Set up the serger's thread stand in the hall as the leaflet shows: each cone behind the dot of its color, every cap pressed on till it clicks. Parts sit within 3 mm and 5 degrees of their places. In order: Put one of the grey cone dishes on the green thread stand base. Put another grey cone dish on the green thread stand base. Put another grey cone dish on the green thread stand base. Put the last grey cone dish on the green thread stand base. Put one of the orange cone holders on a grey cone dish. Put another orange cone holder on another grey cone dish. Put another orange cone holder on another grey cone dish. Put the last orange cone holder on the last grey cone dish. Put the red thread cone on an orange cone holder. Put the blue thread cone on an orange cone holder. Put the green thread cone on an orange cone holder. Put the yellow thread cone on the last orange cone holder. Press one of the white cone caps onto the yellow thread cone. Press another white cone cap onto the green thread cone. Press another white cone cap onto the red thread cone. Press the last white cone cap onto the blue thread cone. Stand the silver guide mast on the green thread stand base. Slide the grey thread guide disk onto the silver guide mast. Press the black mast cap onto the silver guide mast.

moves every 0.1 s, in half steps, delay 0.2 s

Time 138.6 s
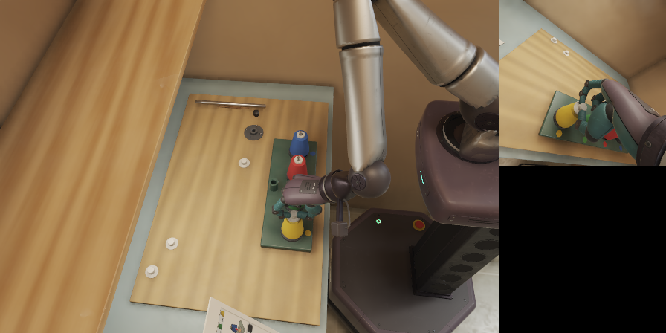C557 R514712354492600503405491530002t518535605i525559608m506545563r490543556l478542551e540603411

R497460500t501495501i502504500e526472511
R480458499i501503500
R458472498t500498500i498503501m500499504r500499502l500499501
R421488494t499499500i494502500m500498507r500498506l500499503
R394500494t499499500i493502500m500498507r500499505l500499503e484520501
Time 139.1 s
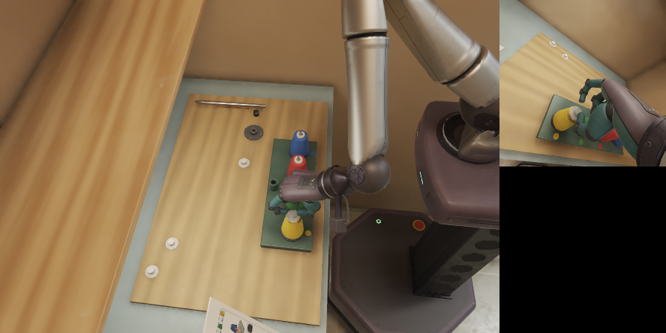C557 R511706353492600503405491530010t519529606i527564608m506544564r490542556l478541551e544599412

R379508492t499499501i494501500m500500506r500499503l501498506e473534500
R373512492499500501500m500501504r500500502
R373520492i498500500m500501503l501499504
R374528490r500500502
R379540492i499500500m500500501r500500502e456564478
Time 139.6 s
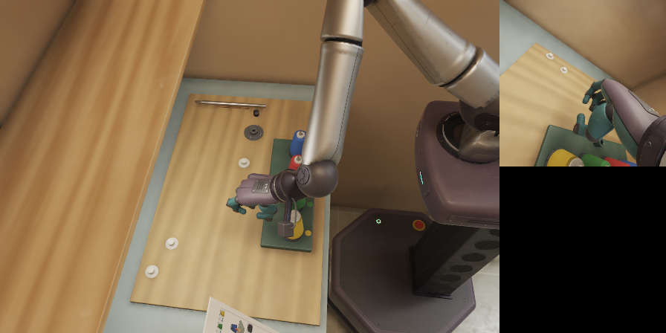C557 R481709351492600503405492530011t517528606i518566608m506544573r490541563l479539559e539605411

R381548492e454574477
R386558494r500500502
R388562494
R393564493
R398562493r500499501
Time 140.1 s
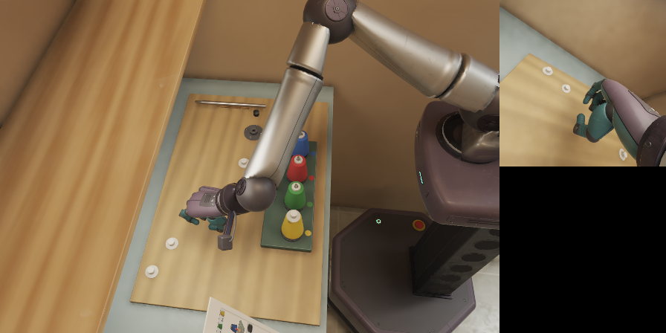C557 R454721349493600503405492530012t517528607i517566608m506543574r491541565l479539559e529621404

R417550495
R439536496
R467518500
R487508501
hold
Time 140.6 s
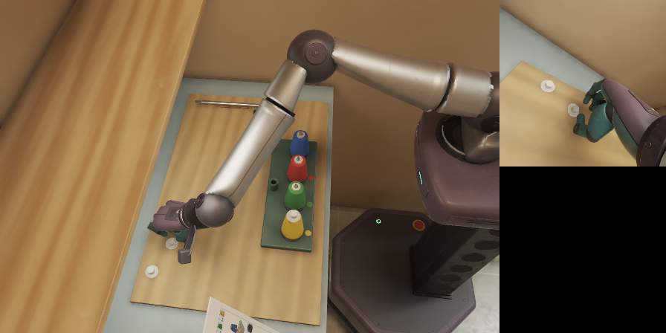C557 R439730348492600503405492530012t517528607i517566608m506543574r491540566l479539559e523634396

hold
R503498500
R503500500
R503512500
R503524500e496524498
R503532500
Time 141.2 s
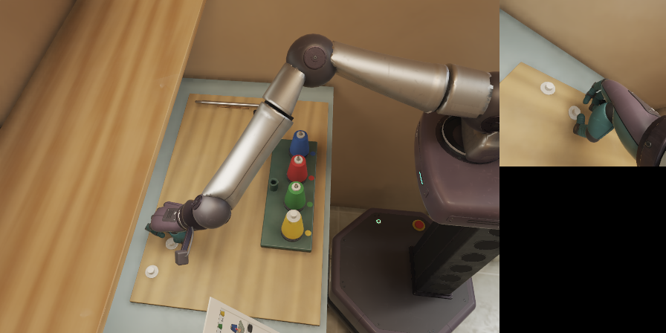C557 R439731348492600503405491530012t517528607i517566608m506543574r491540566l479539559e523635396

R503530503
R503520503
hold
hold
Rt500505500i500495500
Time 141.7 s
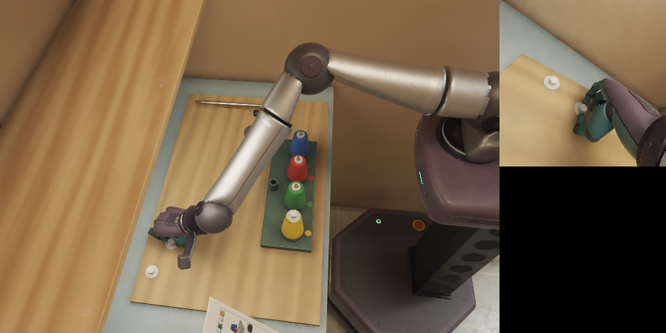C557 R439736348492600503405491530012t517528607i517566608m506543574r491540566l479539559e522639395

hold
Ri500495500
Rt500502500i500497500
Ri500501500
Rt501500498i501497498r499500499
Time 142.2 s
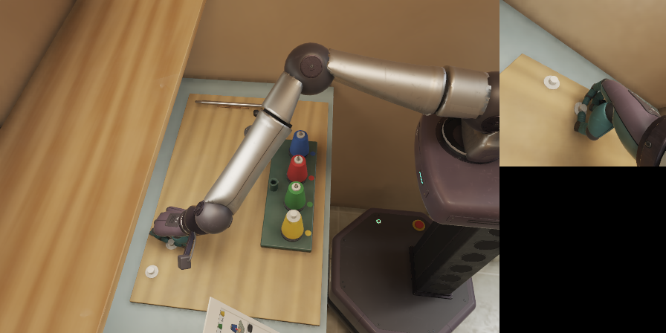C557 R439736348492600503405491530005t517533607i518561608m506543574r491540566l479539559e522639395

Rt501505496i502491495m500500497r500500497l500501498
Rt502511493i503486492r500500497l500500497
R503496500t501513494i502487493m500500497r500500497l501500497
R503486500t501514493i501486493m500500497r500500497l501501498
R501476501i502486493m500500497r500500497l501501498
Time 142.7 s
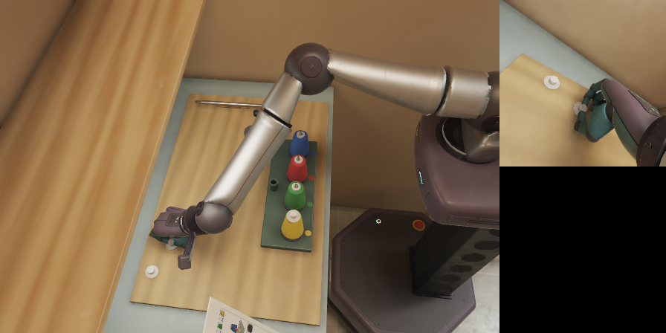C557 R439736348492600503405491530003t518533605i518559607m506544570r490540563l479539556e522639395

R501470501m500500497r500500497l500500498
R501470501t503514493m500500497r500500497l500500498
R503478500
Rt503513493m500500497r500501498l500501498
Rt502512493i501487492
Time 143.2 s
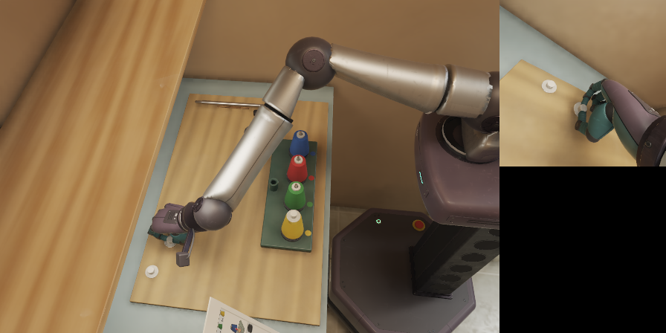C557 R439731348492600503405491530002t517534606i519559608m506544566r491540559l479540553e523636396

Rt502512494i501487493m500501498r499501498
Ri502488493r499501499l500501499
R506496503t501508496i501492496m500501498r500501499
R525488510499506501500t501504498i501495498r500501499l500501499
R549480518499516501500i501495497r500501499
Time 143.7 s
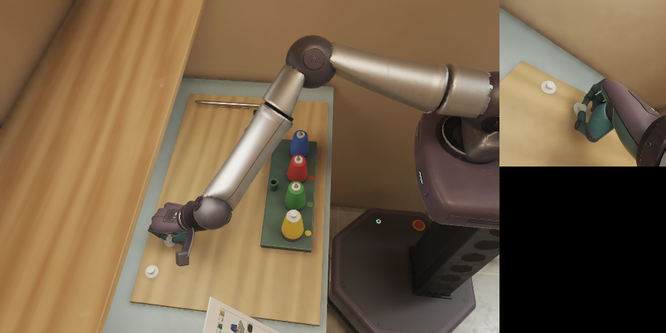C557 R439731348492600503405491530003t518533606i518559608m506545563r490541557l478542551e523635396

R578468526500524500500r500501499
R598462532500530500500i501494497r500502499e519450529
R608458534501534499500t500506497i501492496m500500501e523446531
R610458537501536499500t501508496i502491495e523448528
R612458536500536497500t501509495i502490494e524448524
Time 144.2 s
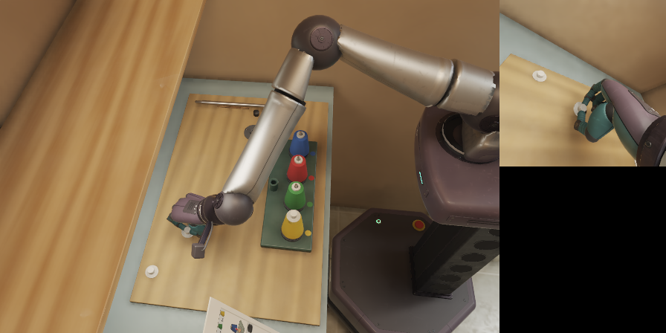C557 R455724353491600504412491547003t519533606i518559608m506545562r490543555l478542551e526625402

R613458537500536497500t500511495i502489494e526448522
R613456537500536497500t501512494i503487493e527450521
R613456537501536499500e528452518
R613458537501536499500t502513493i501486492e529456517
R615460536501536499500e529458517
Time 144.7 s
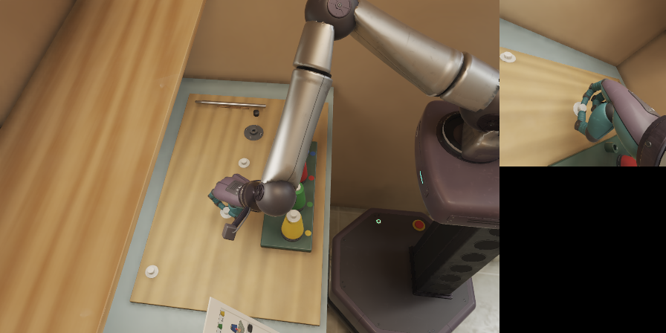C557 R483714362493600506430491571003t517533606i525558608m506545563r490544555l478542551e532613407

R615460536501536499500
R612460536501536499500t502512494i502487493
R608468534500536497500
R601478533500532497500
R582492528500526497500e514490512
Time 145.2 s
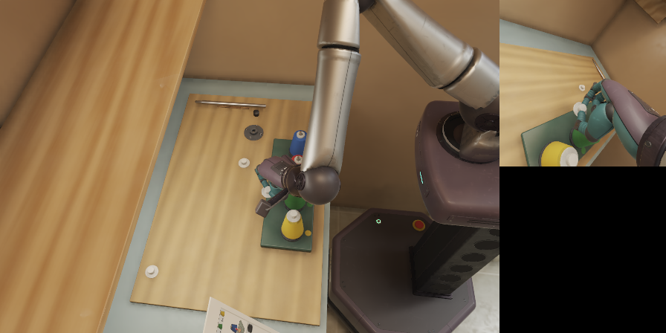C557 R507706370495600507452491587003t518533606i519559608m506545563r490544555l478542551e539604410

R559504519500520500500t501511494i502488493
R534508510t501511495
Rt501507497i501492496
Rt501504498i501494497m500500499
hold
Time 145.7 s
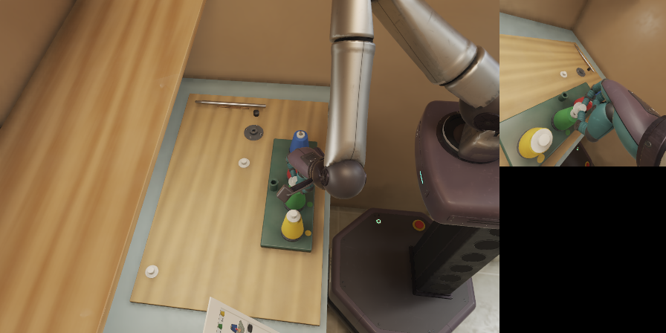C557 R517706373495600508462491592003t518533606i518559608m506545563r490544555l478542551e541602412

hold
R503508503t500505498
R504516504
R506522503
R504522502
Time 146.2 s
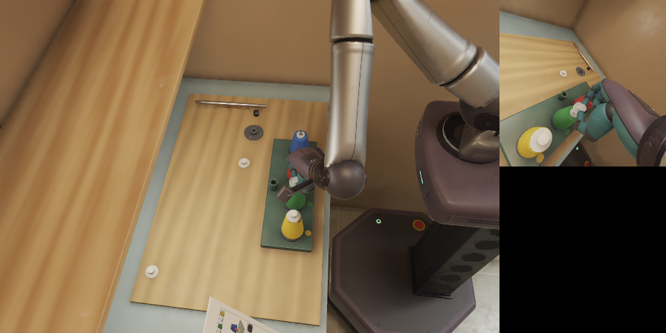C557 R517708373496600508462491592004t519533606i518559608m506545562r490544555l478542551e540603412

R503522500
R501520501
R503520500
R501522501m500500501
Rt500507497i502492496
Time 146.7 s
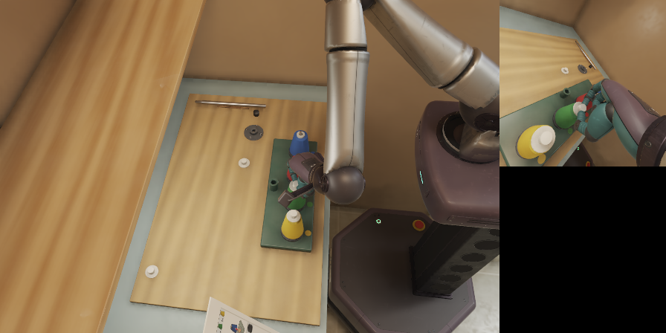C557 R518712373496600508462491592003t519533606i518559608m506545562r490544555l478542551e538606411

R503520503t500510496i502489495r499500501
Rt500511496i502487495
R501518504500500497500t500513495i502485494
Rt501514494i503484493
hold
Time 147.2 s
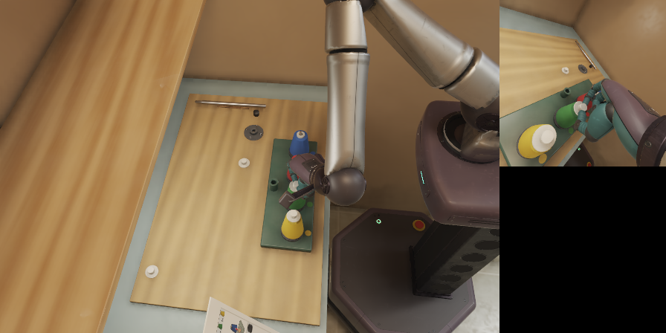C557 R518712373495600508462491592003t519534605i520560607m506545563r489543556l478542551e538606411

Rr500500499
R504510504i501483492
R505504506t502511495i501487494
R505500506t501504498i501495498r500500501
R504496504t500499500i501501500
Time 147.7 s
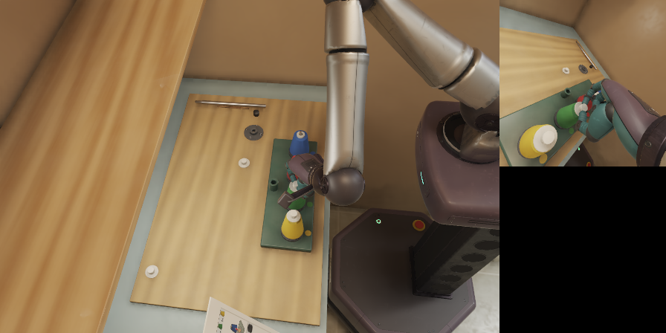C557 R517712373496600508461491592003t517534605i518560607m506545563r490543556l478542551e538606411

R501480504t499497500i500504500
R497462503t499495500i501505500e519478512
R480462502500494500500
R456476500500486500500i500502500m500499503r500499502l500499501
R422498498500478500500t500499501m500499507r500498504l501497503
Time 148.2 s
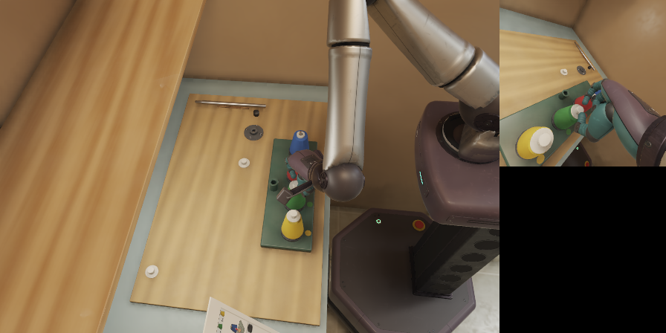C557 R516707373496600508461491592010t517529605i519565608m506545563r490543557l478542551e541603412

R394514494500470500500i498501500m500498507r500498506l500499504
R380522488500466500500m500500506l500499503e479532501
R375524482500462500500t501500500m500500504r500501503l501499505e475538499
R375524474499462501500m500501503r500500502l501499504
R375526468500460503500m500500502r500500502l501500503
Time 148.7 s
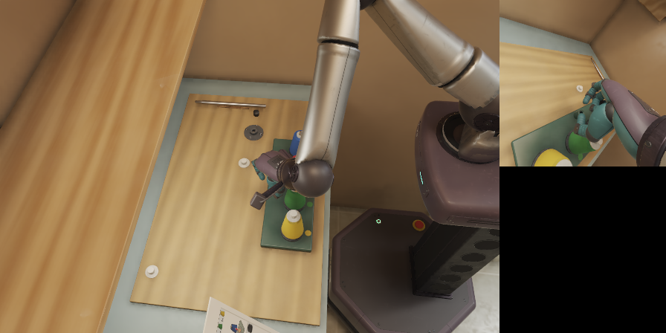C557 R493710371496600507441492581011t517528606i518566608m506543572r490541563l478539556e538607413

R379528460500460503500
R382528454500460503500r500499501l500500501
R386530447499460501500r500499501e464556473
R389532439499460501500e465560467
R394534432499460501500e463566460
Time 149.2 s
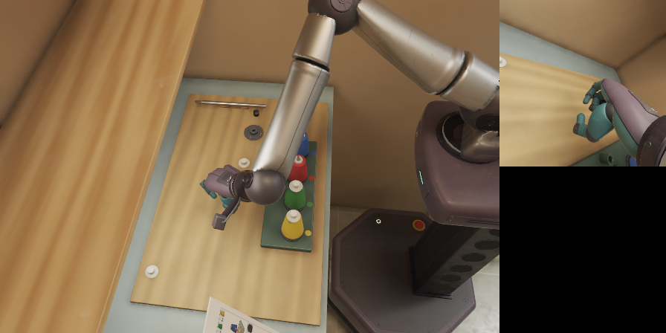C557 R463717361494600505418492557011t518528606i518566608m506543574r490540566l479539559e531617407

R397536426500460503500
R403536421500462503500
R407536417499462501500
R413534414499464501500
R421532415499466501500
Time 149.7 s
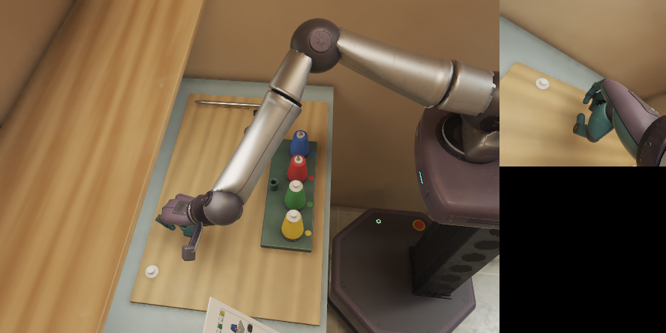C557 R442724346493600504406492533011t518528606i518566608m506543574r490540566l478539559e523631396

R439526428498472504500
R457518444498480504500
R477510469500488503500
R492502486499494501500
R500500497
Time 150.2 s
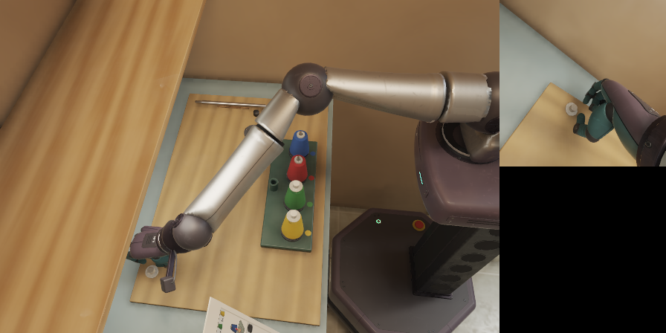C557 R429730331492600502401492514011t518528606i518566608m506543574r490540566l478539559e520643383

hold
hold
R501512501
R501524501499500501500
R501532501
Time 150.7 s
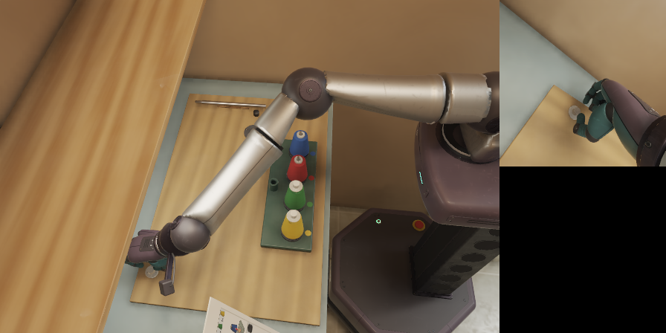C557 R428731330492600502401492513011t518528606i518566608m506543574r490540566l478539559e520644383

R501530501
R503518503
hold
hold
Rt500505500i501495500
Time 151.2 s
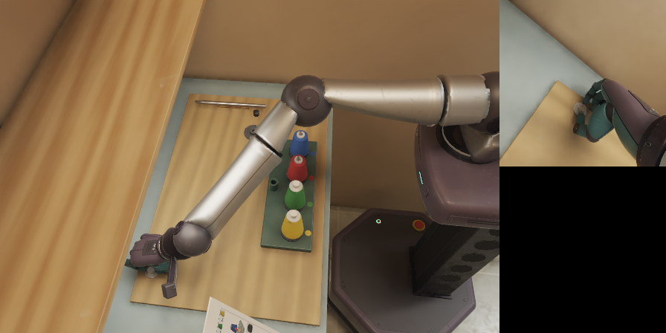C557 R428736331491600501401491513011t518528606i518566608m506543574r490540566l478539559e520647382

hold
Ri500495500
Ri500495500
Rt500499500i500498499
Rt501505497i502493496m500500498r500500498l500500498
Rt501512494i502489493m500500497r500500497l501500497
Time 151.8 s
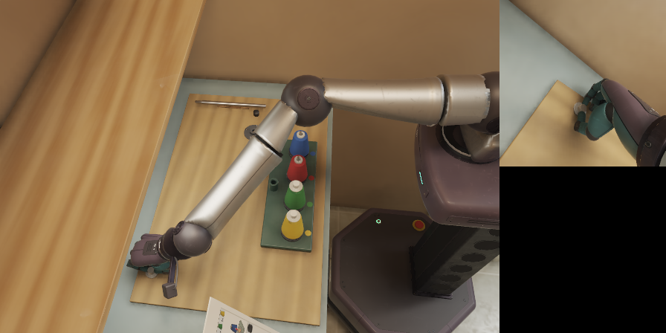C557 R428736331491600501401491513005t517532606i518560608m506543574r490540566l478539559e520647382

Rt501513493i502488493m500500497r500500497
Rt502515493i503486493m500500497r500500497l501501497
R501488501m500500497r500500497
R501476501m500500497r500500497l500501498
R501468501m500500497r500501497l500500498
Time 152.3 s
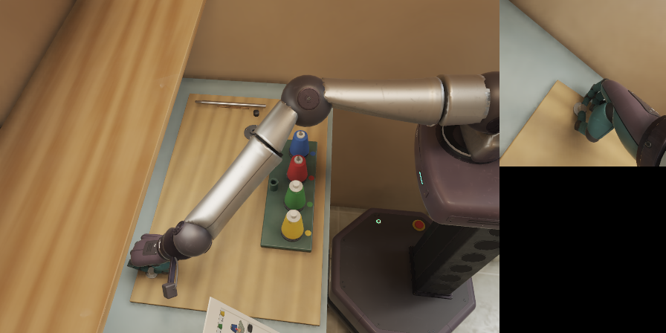C557 R428736331491600501401491513003t518533606i518559608m507543569r490540561l479540555e520647382

R501468501
R503478503t501514492i503487492m500500497r500501497l500501498
Rt501513493i503487493m500500497
Rr500501498
Rm500501498r500501499l500501499
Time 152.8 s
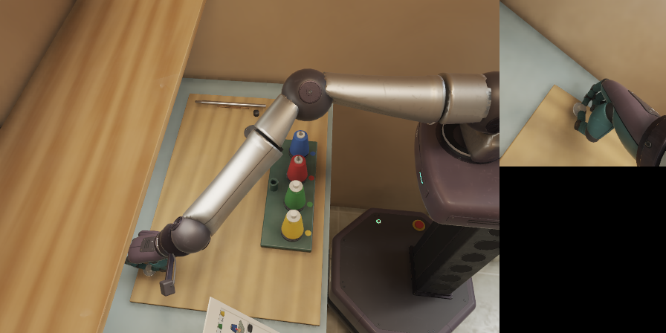C557 R428731331491600501401491513003t518533606i519559608m507544565r490541557l478541552e520644383

Ri496489493r500501499
R506496503499502501500
R523490517499508501500t504511494m500501500
R547482533500516500500r499501500e507466537
R574472551500524500500t504510494i500489494e510452556
